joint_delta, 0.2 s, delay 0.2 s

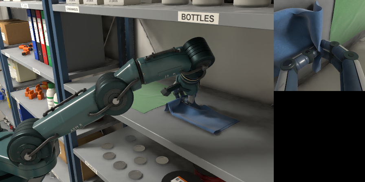R joints 20 -35 54 24 40 96 -105, 576 212 1332, -12 62 -77, -57 59 57, 0, tips 0 -5 120, 10 7 122, -10 6 122. Torso joints 897. Camera 522 -591 1666, -10 93 -36, 99 10 -4

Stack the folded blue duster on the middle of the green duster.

R457501488511482509550500t500510495i500492496m500492496
